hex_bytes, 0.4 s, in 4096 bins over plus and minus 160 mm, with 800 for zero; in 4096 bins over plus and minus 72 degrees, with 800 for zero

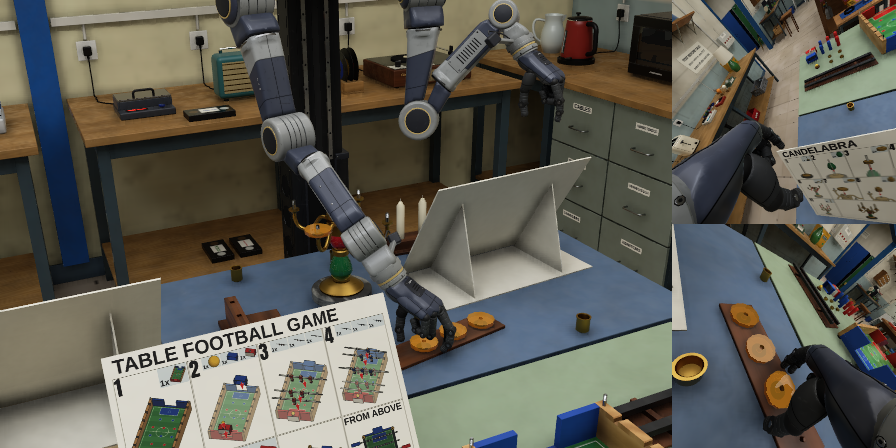R 148 788 1275, 1 100 0, 92 -1 -38, 74, tips 15 2 124, 23 91 126, 6 91 125, -10 40 66, -21 39 60. L 452 444 1666, 0 100 -1, -77 0 64, 43, tips 15 -7 124, 15 -87 126, 6 -44 74, -10 -40 66, -21 -39 60. Base. Camera 811, -1 39 92, 100 3 0

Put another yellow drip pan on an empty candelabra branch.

7FF81180080080080065780588880180178D80080177A8008008008008008008008008008008008008008D9800800800800800800800800800800800800800800800800800800
